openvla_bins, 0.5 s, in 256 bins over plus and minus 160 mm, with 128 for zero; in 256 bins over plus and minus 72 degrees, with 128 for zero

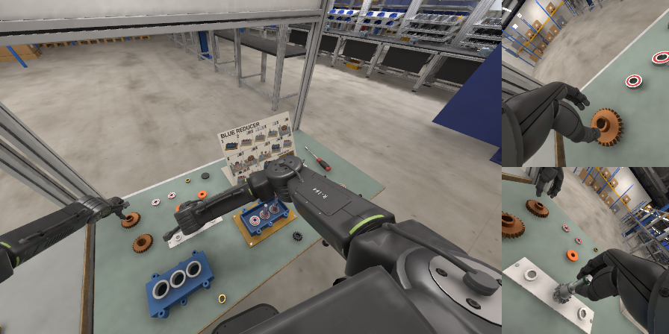R -235 201 653, -1 65 76, -53 -65 54, 7, tips 13 29 105, 21 49 106, 6 49 106, -9 34 53, -18 33 48. L -531 189 697, -1 70 71, 53 61 -59, 42, tips 13 -12 105, 20 -67 105, 5 -67 105, -9 -33 55, -18 -33 50. Base. Head -20 45. Camera 1563, 0 -70 -71

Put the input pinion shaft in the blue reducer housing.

128 114 113 128 128 128 0 129 129 127 127 127 127 128 127 127 128 128 126 128 128 126 128 128 128 128 128 128 132 128 128 128 128 128 128 128 128 128 128 128 128 128 128 128 128 128 128 128 128
